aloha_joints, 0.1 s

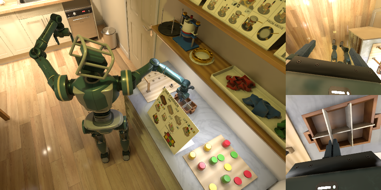R joints 78 40 109 91 100 78 -69, 88 -671 64, 0 -1 -100, -90 -44 0, 2. L joints 113 35 -84 65 100 -115 33, 530 262 418, 0 0 -100, 0 -100 0, 110. Torso joints 474. Base. Camera -757 -210 1274, 61 -9 -79, -13 -99 1
[1.976, 0.615, -1.468, 1.132, 1.744, -2.011, 0.573, 1.00, 1.367, 0.691, 1.910, 1.582, 1.741, 1.365, -1.198, 0.02, 0.474, 0.000, 0.000, 0.000]

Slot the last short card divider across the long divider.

[1.976, 0.615, -1.469, 1.132, 1.743, -2.011, 0.573, 1.00, 1.358, 0.693, 1.926, 1.570, 1.746, 1.353, -1.192, 0.00, 0.474, 0.000, 0.000, 0.000]
